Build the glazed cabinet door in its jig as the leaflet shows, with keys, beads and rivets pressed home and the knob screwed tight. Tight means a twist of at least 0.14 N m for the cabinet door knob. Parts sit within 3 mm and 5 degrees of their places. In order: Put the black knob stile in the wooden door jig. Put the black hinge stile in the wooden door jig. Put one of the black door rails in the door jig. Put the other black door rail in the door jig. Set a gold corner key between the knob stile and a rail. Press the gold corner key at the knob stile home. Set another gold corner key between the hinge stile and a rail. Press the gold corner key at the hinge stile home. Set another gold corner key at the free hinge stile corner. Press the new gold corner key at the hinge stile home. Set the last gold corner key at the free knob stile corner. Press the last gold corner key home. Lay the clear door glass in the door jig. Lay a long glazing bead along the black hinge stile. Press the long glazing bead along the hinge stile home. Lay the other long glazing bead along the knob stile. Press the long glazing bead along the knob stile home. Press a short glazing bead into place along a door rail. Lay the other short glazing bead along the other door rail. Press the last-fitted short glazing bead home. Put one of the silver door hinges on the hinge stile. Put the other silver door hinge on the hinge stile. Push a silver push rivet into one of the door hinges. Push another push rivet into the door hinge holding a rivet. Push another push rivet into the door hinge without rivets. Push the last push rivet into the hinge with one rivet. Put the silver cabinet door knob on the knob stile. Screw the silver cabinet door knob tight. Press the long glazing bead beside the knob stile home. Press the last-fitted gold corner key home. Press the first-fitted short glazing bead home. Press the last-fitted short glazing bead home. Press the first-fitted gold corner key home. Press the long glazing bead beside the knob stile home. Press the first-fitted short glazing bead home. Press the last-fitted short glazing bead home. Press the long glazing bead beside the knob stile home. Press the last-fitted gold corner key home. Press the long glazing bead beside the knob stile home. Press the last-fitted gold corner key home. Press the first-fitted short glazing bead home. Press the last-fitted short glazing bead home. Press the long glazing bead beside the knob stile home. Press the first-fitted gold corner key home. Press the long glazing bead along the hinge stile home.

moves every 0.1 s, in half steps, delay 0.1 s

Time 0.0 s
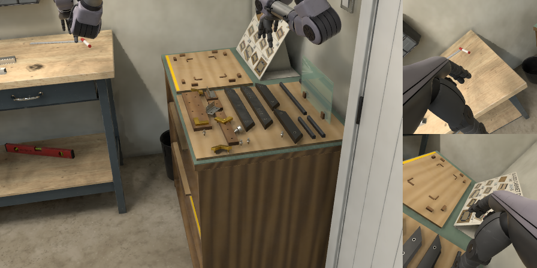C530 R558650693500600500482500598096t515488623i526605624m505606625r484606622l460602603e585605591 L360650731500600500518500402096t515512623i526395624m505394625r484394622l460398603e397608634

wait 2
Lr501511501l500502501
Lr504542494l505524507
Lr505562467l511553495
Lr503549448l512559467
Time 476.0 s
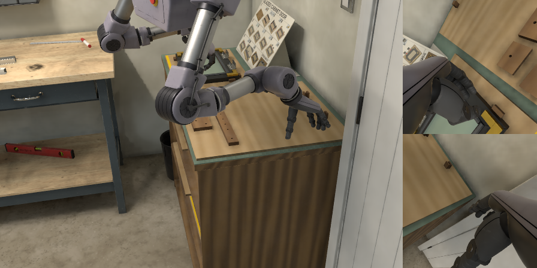C530 R571681563504600491584502554096t515488623i526605624m505606625r484606622l460602603e479629514 L493683711474594523404473503021t515471625i522435626m505435625r489460566l473462560e410634667

R500526500e503536494 L500526500e495534509
R500510500
hold
hold
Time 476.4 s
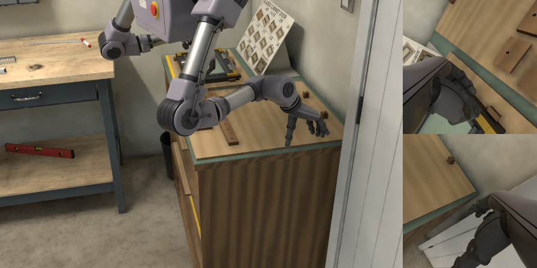C530 R571686563504600491584502554096t515488623i526605624m505606625r484606622l460602603e479636513 L493688711474594523404473503021t515471625i522435626m505435625r489460566l473462560e410640668

hold
hold
L499496524500488498500
L499490546498474496500
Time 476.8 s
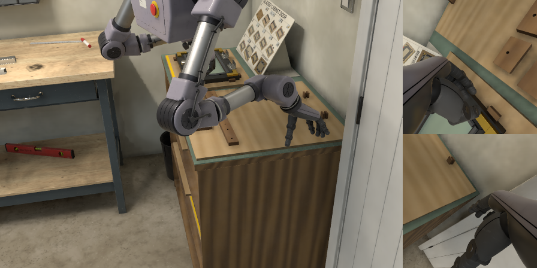C530 R571686563504600491584502554096t515488623i526605624m505606625r484606622l460602603e479636513 L493688711474594523404473503021t515471625i522435626m505435625r489460566l473462560e410640668

L498486567497464494500
L500486568495462493500
L498486569497462492500
L498486569497460492500
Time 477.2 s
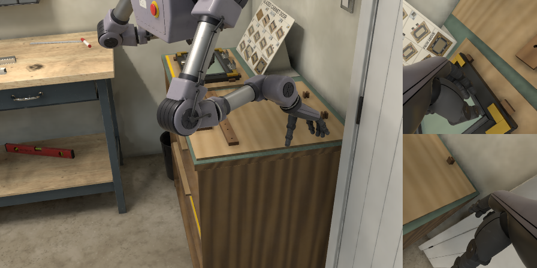C530 R571686563504600491584502554096t515488623i526605624m505606625r484606622l460602603e479636513 L493686722473595515405476483021t515471625i522435626m505435625r489460566l473462560e406632684

L498488569497460492500
L498490571499462492500
L498490571499462492500
L498490569499460492500
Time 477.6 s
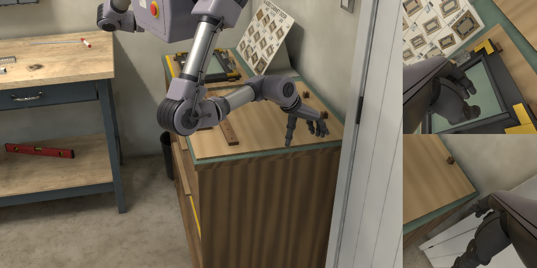C530 R571686563504600491584502554096t515488623i526605624m505606625r484606622l460602603e479636513 L492683736475597506412480457021t515471625i522435626m505435625r489460566l473462560e405621699

L498492569501460492500
L498494569501460492500
L498496569501460492500
L498496569503460492500
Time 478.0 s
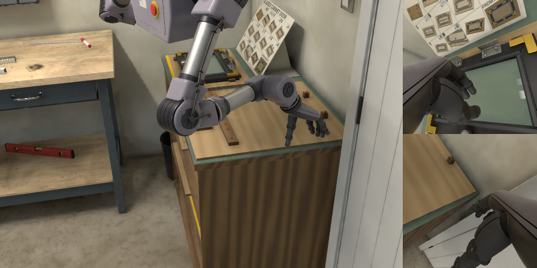C530 R571686563504600491584502554096t515488623i526605624m505606625r484606622l460602603e479636513 L492682750480598499426484434021t515471625i522435626m505435625r489460566l473462560e407616706

L498498567503462492500
L498502567503462494500
L498502569503462494500
L498504567503462494500
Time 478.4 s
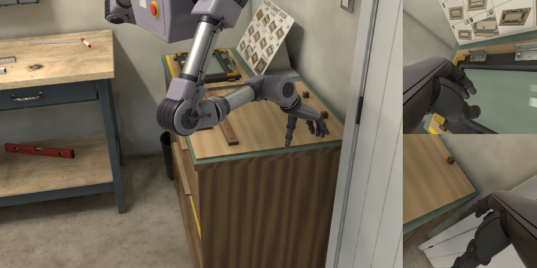C530 R571686563504600491584502554096t515488623i526605624m505606625r484606622l460602603e479636513 L491681764487599495447489416021t515471625i522435626m505435625r489460566l473462560e412619708

L498504567505462493500
L498508567505460493500
L498508567507460495500
L498510567507460495500
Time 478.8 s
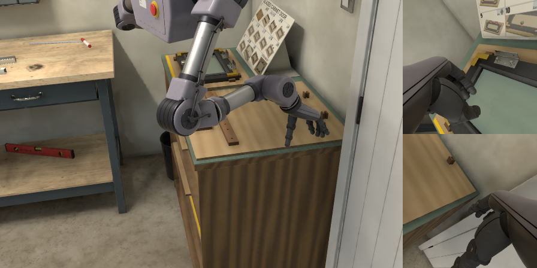C530 R571686563504600491584502554096t515488623i526605624m505606625r484606622l460602603e479636513 L491682778493600494472493404021t515471625i522435626m505435625r489460566l473462560e421626708

L500510566507460495500
L497510565507462495500
L497516565508462497500
L499522559506466497500
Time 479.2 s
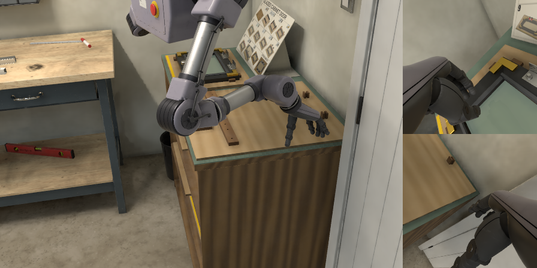C530 R571686563504600491584502554096t515488623i526605624m505606625r484606622l460602603e479636513 L491684792498600497499497400021t515471625i522435626m505435625r489460566l473462560e434632708

L502526538504476500500
L500526518504488500500
L498520504
hold
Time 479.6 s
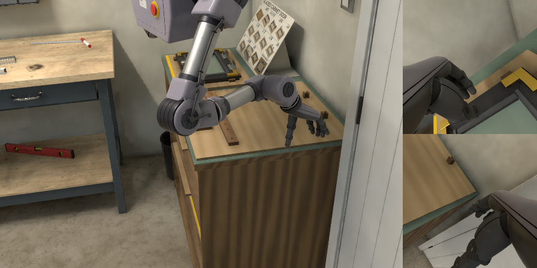C530 R571686563504600491584502554096t515488623i526605624m505606625r484606622l460602603e479636513 L491689801500600499517499401021t515471625i522435626m505435625r489460566l473462560e447634709

hold
hold
L500514498
L498524498
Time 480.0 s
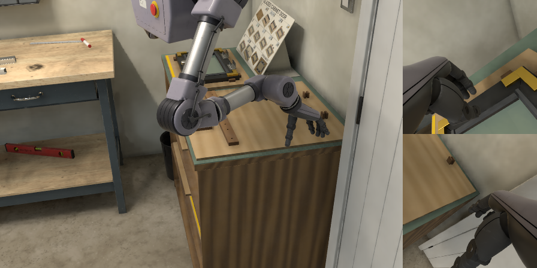C530 R571686563504600491584502554096t515488623i526605624m505606625r484606622l460602603e479636513 L491690801500600500517500401021t515471625i522435626m505435625r489460566l473462560e447635709

L498526498500498502500
L498518502
L500514502500500500500
L500512500
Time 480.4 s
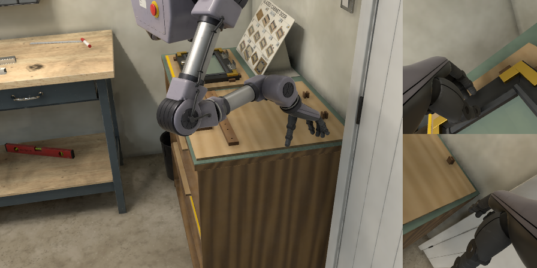C530 R571686563504600491584502554096t515488623i526605624m505606625r484606622l460602603e479636513 L490694801500600500518500402021t515471625i522435626m505435625r489460566l473462560e450636708

L500510498
L500508500
hold
hold
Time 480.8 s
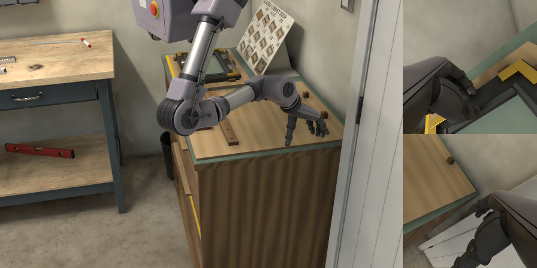C530 R571686563504600491584502554096t515488623i526605624m505606625r484606622l460602603e479636513 L490696801500600500517500402022t514472625i522435626m505435625r489460566l473462560e450636708

Lt502498500
hold
Lt502498500
L500512496t502497499
Lt503497499
L498514496
hold
Lt504496500
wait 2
L500496496t504495500
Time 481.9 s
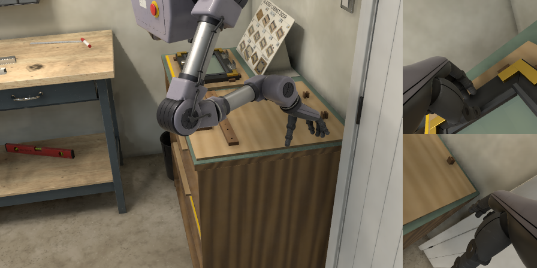C530 R571686563504600491584502554096t515488623i526605624m505606625r484606622l460602603e479636513 L490696801500600500517500402022t514472624i522435626m505435625r489460566l473462560e451636708

L500478496
L500460500
L500456502t498501500
L500462502t497503500
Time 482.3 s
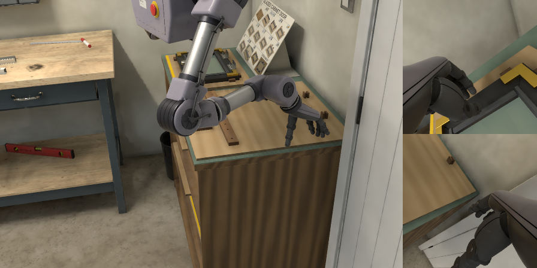C530 R571686563504600491584502554096t515488623i526605624m505606625r484606622l460602603e479636513 L490691801500600500518500402017t518468624i522435626m505435625r489460566l473462560e448635708

L500474500
hold
hold
hold
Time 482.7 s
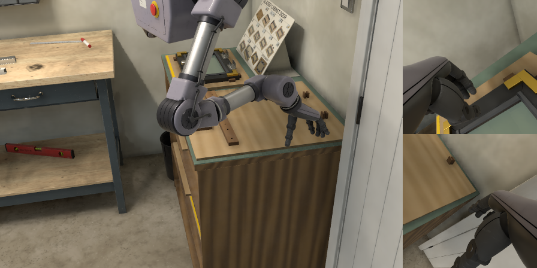C530 R571686563504600491584502554096t515488623i526605624m505606625r484606622l460602603e479636513 L490686801500600500518500402020t515471624i522435626m505435625r489460566l473462560e445634710

hold
R500496500 L500496500
R500484500e500484500 L500484500e500484500
R500468500e500466500 L500466500e500466500
R500452500e500454498 L500450500e500454500
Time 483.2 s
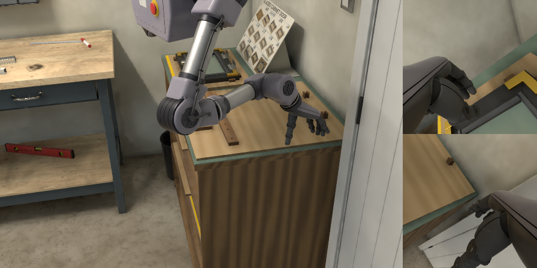C530 R571684563504600491584502554096t515488623i526605624m505606625r484606622l460602603e479635513 L490684801500600500518500402021t515471624i522435626m505435625r489460566l473462560e445633710

R500444500e502452496 L500444500e496452502
R500448500e502454496 L500450500e498454502
R500454500e502456500 L500454500e500456500
R500456500e500456500 L500456500e500456500
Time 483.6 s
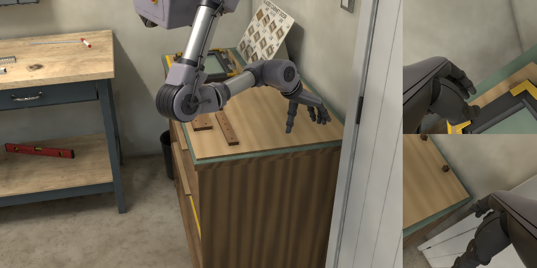C530 R571673563504600491584502554096t515488623i526605624m505606625r484606622l460602603e480626512 L490673801500600500518500402021t515471624i522435626m505435625r489460566l473462560e445623710

R500460500e498458502 L500460500e502458500
R500474500e497462506 L500474500e507464495
hold
hold
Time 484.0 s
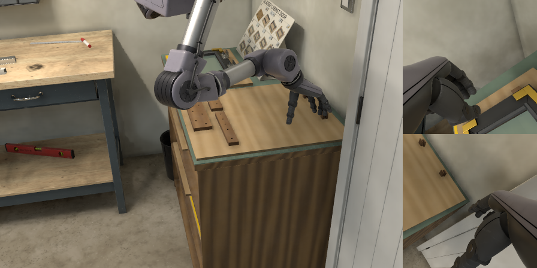C530 R571666563504600491584502554096t515488623i526605624m505606625r484606622l460602603e479617513 L490666801500600500517500402021t515471624i522435626m505435625r489460566l473462560e445614710

hold
L500498500
hold
L494502499500504500500t500502500i500498500m500498500
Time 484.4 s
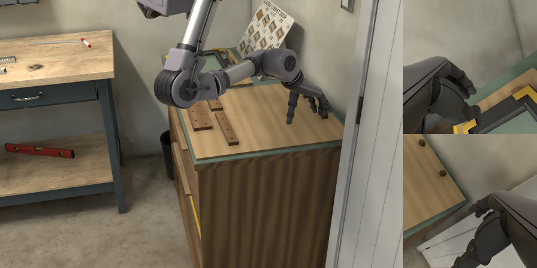C530 R571666563504600491584502554096t515488623i526605624m505606625r484606622l460602603e479617513 L490666801500600500518500402021t515471624i522435626m505435625r489460566l473462560e445614710

L481510496500516500500t500504500i500496500m500496500
L469518493500528500500
L465522492500536500500
L465522492500538500500
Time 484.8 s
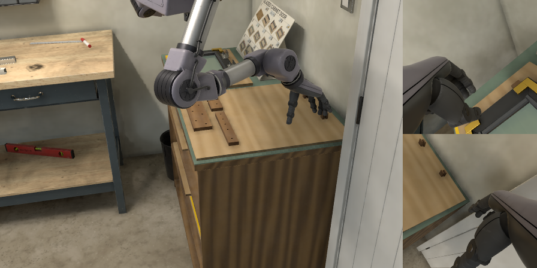C530 R571666563504600491584502554096t515488623i526605624m505606625r484606622l460602603e479616513 L486669800499600500504500400028t515474624i522432626m505432625r489460566l473462560e439613709

L463524490500538498500
L461528490498538498500
L461530490498538500500
L463532492500538500500
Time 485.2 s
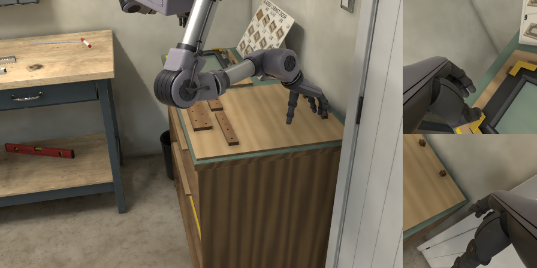C530 R571666563504600491584502554096t515488623i526605624m505606625r484606622l460602603e479616513 L479674798500600500480500402028t515475624i522431626m505432626r489460566l473462560e426608709

L461536490500538498500
L463538492500536498500
L467542494500532500500
L471544495500526500500
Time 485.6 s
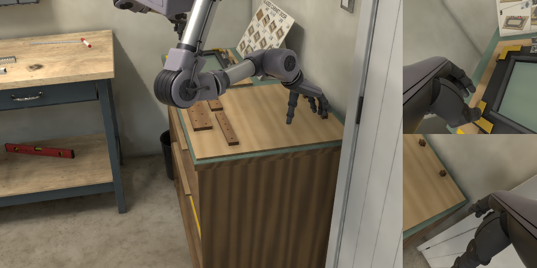C530 R571666563504600491584502554096t515488623i526605624m505606625r484606622l460602603e479616513 L471682796500600500452500412028t515475624i522431626m505431626r489460566l473462560e420604709

L481540496500516500500
L494528499500508500500
hold
hold
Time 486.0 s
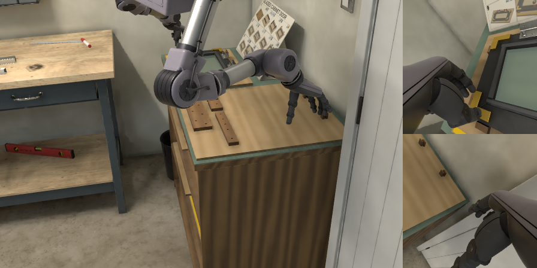C530 R571666563504600491584502554096t515488623i526605624m505606625r484606622l460602603e479616513 L468689795500600500443500418028t515475624i522431626m505431626r489460566l473462560e422606709

hold
L498512500
L498524500
L500526500
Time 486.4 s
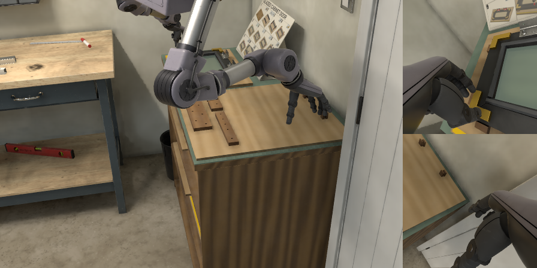C530 R571666563504600491584502554096t515488623i526605624m505606625r484606622l460602603e479616513 L468691796500600500443500418028t515475624i522431626m505431626r489460566l473462560e423607709

L502520500
L500514500
L500512500
L500508500
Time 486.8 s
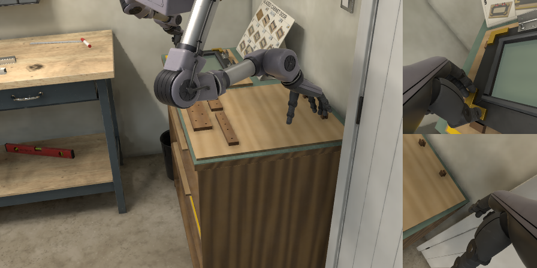C530 R571666563504600491584502554096t515488623i526605624m505606625r484606622l460602603e479617513 L468695795500600500443500418029t515475624i522431626m505431626r489460566l473462560e427609708

L498510500
L498510498i500499500
hold
Lt500497500i500498500
hold
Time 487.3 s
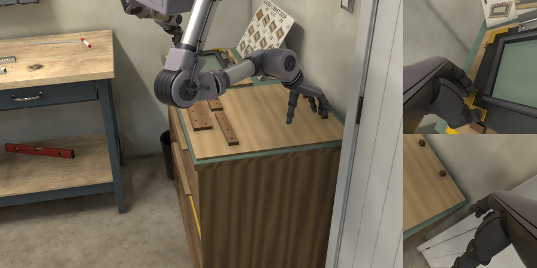C530 R571666563504600491584502554096t515488623i526605624m505606625r484606622l460602603e479616513 L468695796500600500443499418030t515477625i522432625m505432625r489460566l473462560e428609709

Lt500496500
L498512496i500498500
L498514496t499496499
Lt499495499
hold
Lt499495499m500501500
Lt500491498i500502500m500503499r500500499l500500499
Lt500485497i500505499m500506498r500500497l500500497
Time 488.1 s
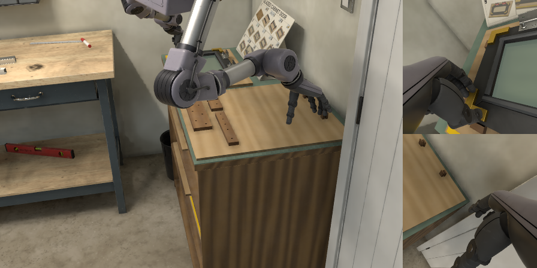C530 R571666563504600491584502554096t515488623i526605624m505606625r484606622l460602603e479616513 L468695796500600499443499418031t516477624i522431625m505432625r489460566l473462560e429609709

Lt501480495i499508498m500508497
L497510494m500505498r500500497l500500497
L495486493t499510502i500498501m500494502r500500502l500500502
L497460490t499512504m500496503
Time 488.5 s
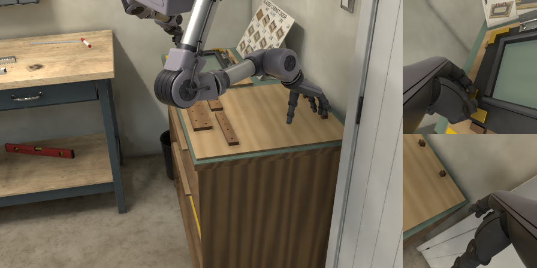C530 R571666563504600491584502554096t515488623i526605624m505606625r484606622l460602603e479617513 L468695796500600500443500418007t516459620i522436624m505439622r489460563l473462556e429610709

L504442481498510502500t499508503i500500501m500499502
L514448462494522505500i500501500m500501500
L519470441491530507500t501488497i499506499m500505498r500500499l500500499
L524486429489536509500t500500501i500501500m500501500r500500501l500500501
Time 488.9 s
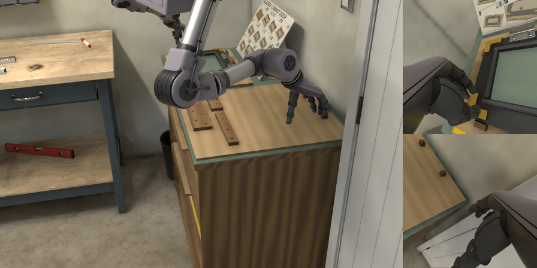C530 R571666563504600491584502554096t515488623i526605624m505606625r484606622l460602603e479616513 L469685790497600498436497424019t515469624i522434625m505436625r489460565l473462559e418603709

L526498427489538509500t500498500i500501500m500501500r500501500l500501500
L528502424489540509500t501490497i500505499m500505499r500500498l500500498
L526506427489538511500t500503501i500501501m500499501r500500501l500499500
L526508427491540513500i500499501r500500501l500500501
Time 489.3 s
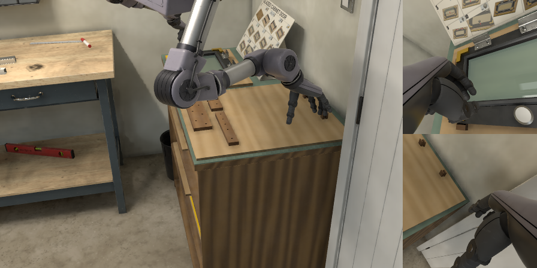C530 R571666563504600491584502554096t515488623i526605624m505606625r484606622l460602603e479616513 L474685775489599493419487443006t516461622i522439624m505440624r489460564l473463558e413598709

L526512425491540513500t499509502
L528516424491540513500
L526520427493536513500
L524524433495534511500
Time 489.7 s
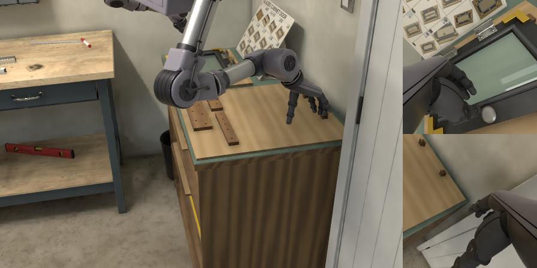C530 R571666563504600491584502554096t515488623i526605624m505606625r484606622l460602603e479617513 L478687762479598493409478465018t515470624i522437626m505437625r489460566l473463560e413601707

L515526454497524508500
L509526475
L503518492498504502500
hold
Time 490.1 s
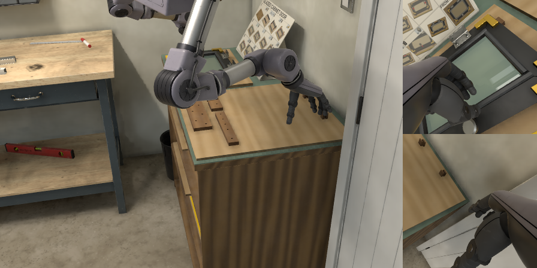C530 R571666563504600491584502554096t515488623i526605624m505606625r484606622l460602603e479617513 L482692752472596495406472482018t515470624i522436626m505437625r489460566l473463560e416609701

hold
hold
L496512498
L492524499
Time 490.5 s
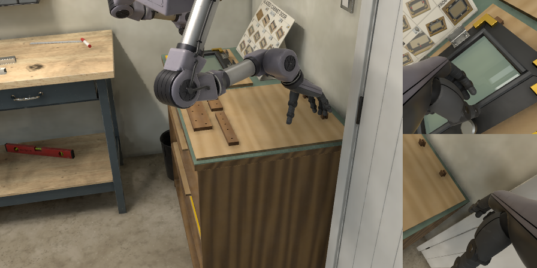C530 R571666563504600491584502554096t515488623i526605624m505606625r484606622l460602603e479617513 L482693752472596495406471483018t515470624i522436626m505437625r489460566l473463560e417610700

L490528497
L494522499
L496512500
hold
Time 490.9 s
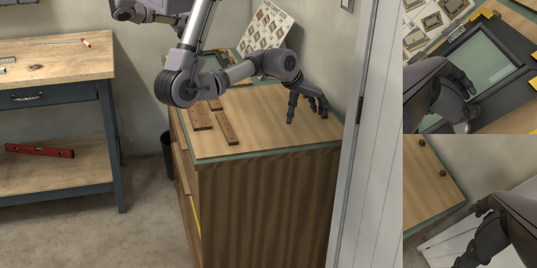C530 R571666563504600491584502554096t515488623i526605624m505606625r484606622l460602603e479616513 L480698751472596494406471483018t515470624i522436626m505437625r489460566l473463560e418612699

hold
Lt500498500i500503500m500502500
Lt500495500i499506500m500505500
Lt500495500i499506500m500506500
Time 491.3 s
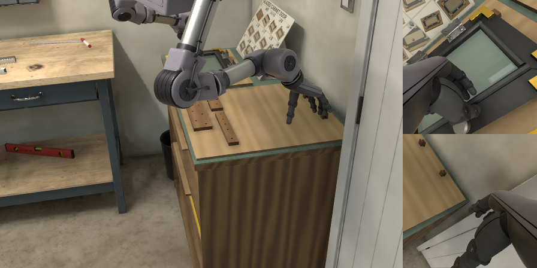C530 R571666563504600491584502554096t515488623i526605624m505606625r484606622l460602603e479616513 L480698752472596495406471483018t515470624i522437626m505437626r489460566l473463560e419613698

Lt500495500i499507500m500506500
Lt500495500i500502499m500501499
Lt500499500i500503499m500502499
Lt500496498i500505498m500504498r500500499l500500499
Lr500500497l500500498
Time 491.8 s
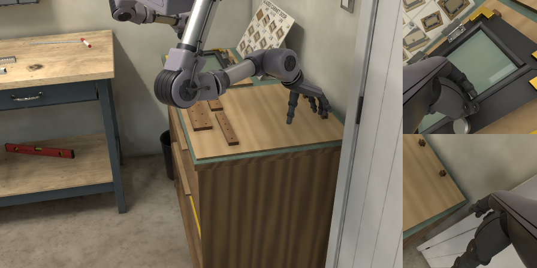C530 R571666563504600491584502554096t515488623i526605624m505606625r484606622l460602603e479616513 L480698752472596495406471483008t515464625i521442626m505442626r489460566l473463560e419613698

Ll500500497
Lr500500497
Lt501497499m500503499r500499498l500499498
Lr500499498
hold
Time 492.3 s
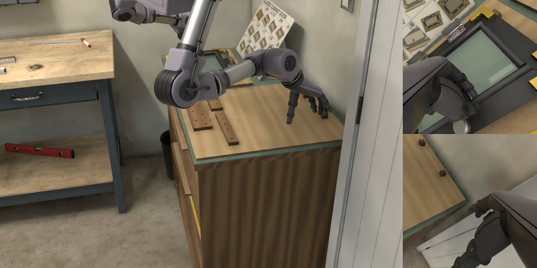C530 R571666563504600491584502554096t515488623i526605624m505606625r484606622l460602603e479616513 L480698752472596495406471483007t515464624i521443626m505442626r489459561l473462556e419613698

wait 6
L498498498
L498496500
L498494500
Lt500498500l500500499
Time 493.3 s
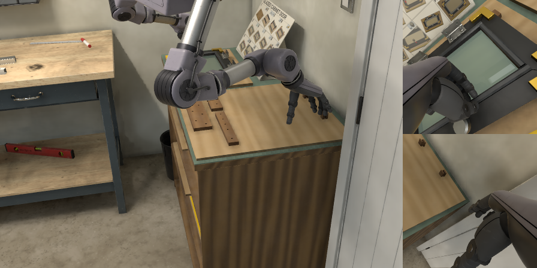C530 R571666563504600491584502554096t515488623i526605624m505606625r484606622l460602603e479616513 L480698752472596495406471483006t515463623i521443626m505442626r488459561l473462556e419612699

L498496500
Lt500499500
L498500498
L500500500
Li500501500
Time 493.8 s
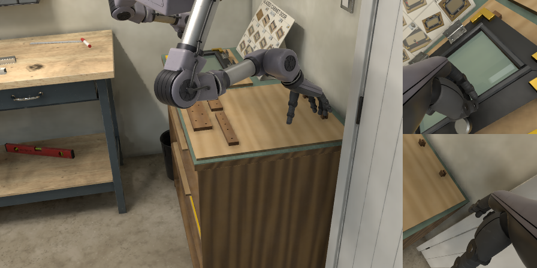C530 R571666563504600491584502554096t515488623i526605624m505606625r484606622l460602603e479616513 L480697752472596495406471483001t516461623i521446625m505444625r488459561l473462555e418612699

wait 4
Lt500501500i500499500m500500499
Lt500505501i500495501m500497500r500501503l500500502
Lt499508501i501491500m500493500r500501505l500501504
Lt499507501i501491500m500493501l500501504
L500500500
Lt500502500
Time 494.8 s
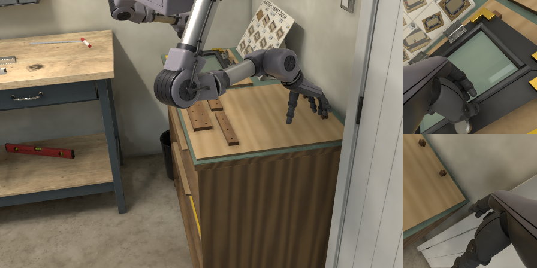C530 R571666563504600491584502554096t515488623i526605624m505606625r484606622l460602603e479616513 L480697752472596495406471483014t515468624i522439625m505438625r489460565l473463558e418612699

L500486500500498500500
L504466498500494500500
L509464493500482500500
L515476488500470500500
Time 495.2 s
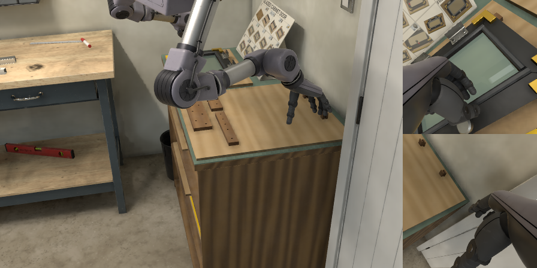C530 R571666563504600491584502554096t515488623i526605624m505606625r484606622l460602603e479616513 L480694752472596494406471481018t515469624i522436625m505437625r489460566l473463559e416610700

L518488482500464500500
L518494482500464500500
L518494484500462500500
L518496484500462500500
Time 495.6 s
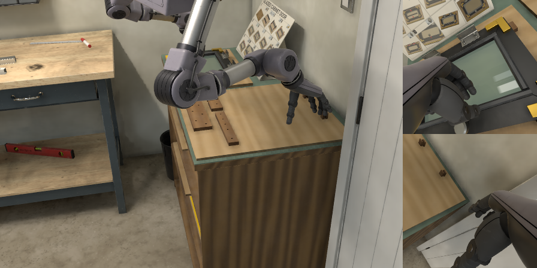C530 R571666563504600491584502554096t515488623i526605624m505606625r484606622l460602603e479616513 L484690748474596488413471460018t515470624i522436625m505437625r489460566l473463559e414611697

L518496484500462500500
L518496484500462500500
L518496484500462500500
L518498484500462500500
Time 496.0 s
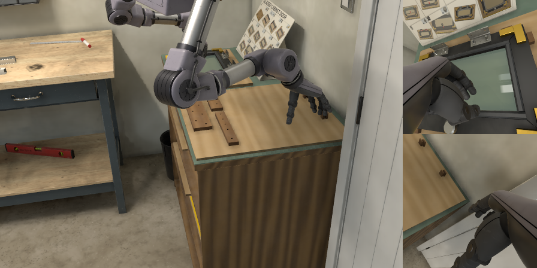C530 R571666563504600491584502554096t515488623i526605624m505606625r484606622l460602603e479617513 L488689745478596481427471438018t515470624i522436625m505437625r489460566l473463559e416615692

L518498482500462500500
L518498482500462500500
L518500484500464500500
L518500484500462500500
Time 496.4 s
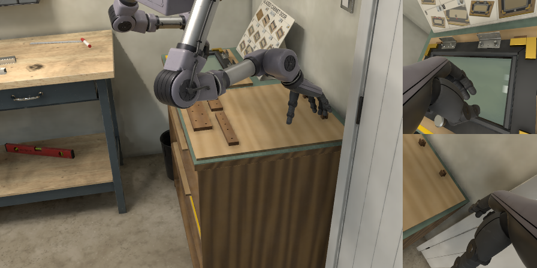C530 R571666563504600491584502554096t515488623i526605624m505606625r484606622l460602603e479617513 L491689741484596476446471421018t515470624i522436625m505437625r489460566l473463559e420620686

L518500482500462502500
L518502482500462502500
L518502482500464500500
L516504484500464500500
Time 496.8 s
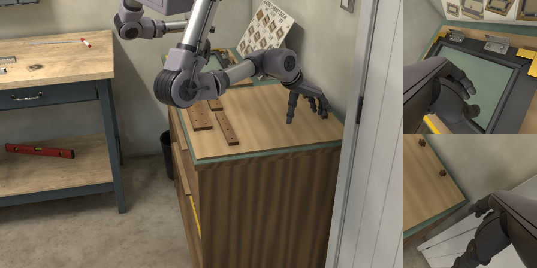C530 R571666563504600491584502554096t515488623i526605624m505606625r484606622l460602603e479617513 L496689737491596473470471409018t515470624i522436625m505437625r489460566l473463559e426626680

L516502482500462500500
L518504482500462500500
L518504482500462502500
L518508482500464502500
